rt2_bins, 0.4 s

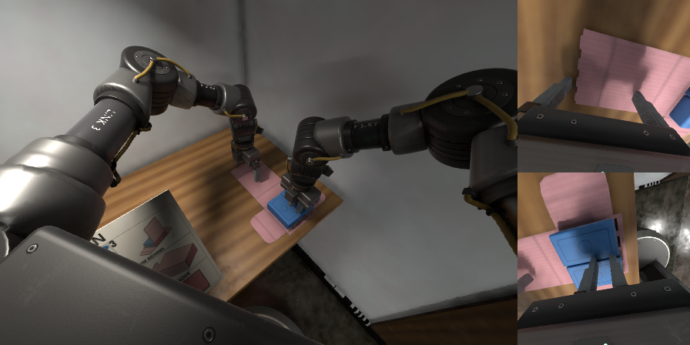R 483 34 51, 0 0 -100, -52 -86 0, 22. L 594 246 23, -2 -5 -100, -51 -86 5, 110. Base. Head 20 50. Camera 120 26 633, 60 22 -77, 34 -94 0

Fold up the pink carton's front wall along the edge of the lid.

0 128 128 128 128 128 128 204 125 123 123 128 128 128 0 128 128 128 128 128
